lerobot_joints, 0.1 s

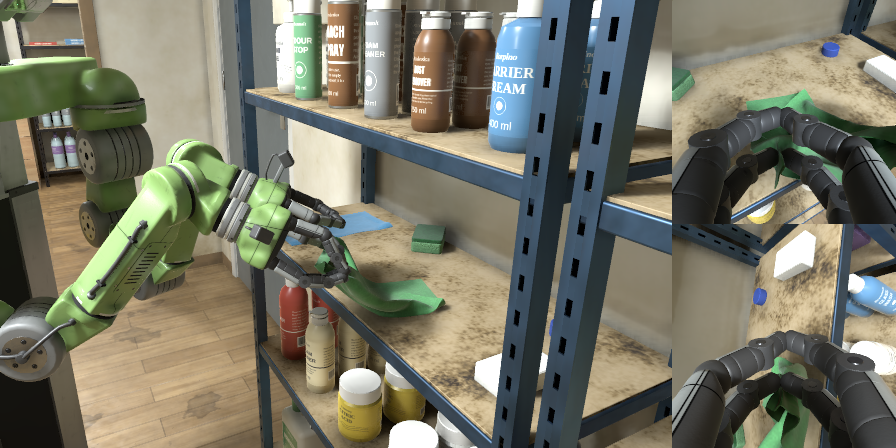R joints -24 -17 82 76 144 94 -46, 603 5 122, 85 25 -46, -29 -50 -82, 0, tips 18 -3 147, 18 6 149, -18 4 147, -18 -11 147. L joints -25 -21 74 98 106 115 -109, 549 145 126, 86 25 -45, 28 -96 0, 0, tips 18 2 147, 18 -7 148, -18 -11 148, -18 5 148. Torso joints 476. Camera 818 -678 452, -28 90 -34, 95 30 0
{"right_j1.pos": -24.4, "right_j2.pos": -17.5, "right_j3.pos": 82.5, "right_j4.pos": 75.9, "right_j5.pos": 144.4, "right_j6.pos": 93.8, "right_j7.pos": -46.3, "right_grip.pos": 0, "right_thumb_x.pos": 18.4, "right_thumb_y.pos": -2.8, "right_thumb_z.pos": 147.3, "right_index_x.pos": 18.4, "right_index_y.pos": 6.1, "right_index_z.pos": 148.6, "right_middle_x.pos": -18.4, "right_middle_y.pos": 4.0, "right_middle_z.pos": 147.0, "right_ring_x.pos": -18.4, "right_ring_y.pos": -10.6, "right_ring_z.pos": 147.1, "left_j1.pos": -24.7, "left_j2.pos": -20.8, "left_j3.pos": 73.7, "left_j4.pos": 97.6, "left_j5.pos": 106.1, "left_j6.pos": 114.6, "left_j7.pos": -109.1, "left_grip.pos": 0, "left_thumb_x.pos": 18.4, "left_thumb_y.pos": 1.8, "left_thumb_z.pos": 146.9, "left_index_x.pos": 18.4, "left_index_y.pos": -7.3, "left_index_z.pos": 147.6, "left_middle_x.pos": -18.4, "left_middle_y.pos": -10.7, "left_middle_z.pos": 147.7, "left_ring_x.pos": -18.4, "left_ring_y.pos": 5.0, "left_ring_z.pos": 147.8, "t1.pos": 476.3}

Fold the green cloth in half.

{"right_j1.pos": -23.4, "right_j2.pos": -16.2, "right_j3.pos": 82.0, "right_j4.pos": 80.2, "right_j5.pos": 140.9, "right_j6.pos": 102.0, "right_j7.pos": -31.4, "right_grip.pos": 0, "right_thumb_x.pos": 18.4, "right_thumb_y.pos": 26.6, "right_thumb_z.pos": 127.6, "right_index_x.pos": 18.4, "right_index_y.pos": -36.8, "right_index_z.pos": 115.7, "right_middle_x.pos": -18.4, "right_middle_y.pos": -35.6, "right_middle_z.pos": 117.9, "right_ring_x.pos": -18.4, "right_ring_y.pos": 29.7, "right_ring_z.pos": 119.7, "left_j1.pos": -27.4, "left_j2.pos": -20.4, "left_j3.pos": 79.2, "left_j4.pos": 94.7, "left_j5.pos": 101.0, "left_j6.pos": 120.2, "left_j7.pos": -112.9, "left_grip.pos": 0, "left_thumb_x.pos": 18.4, "left_thumb_y.pos": -26.6, "left_thumb_z.pos": 127.7, "left_index_x.pos": 18.4, "left_index_y.pos": 33.5, "left_index_z.pos": 118.0, "left_middle_x.pos": -18.4, "left_middle_y.pos": 31.2, "left_middle_z.pos": 118.9, "left_ring_x.pos": -18.4, "left_ring_y.pos": -36.0, "left_ring_z.pos": 116.8, "t1.pos": 474.0}
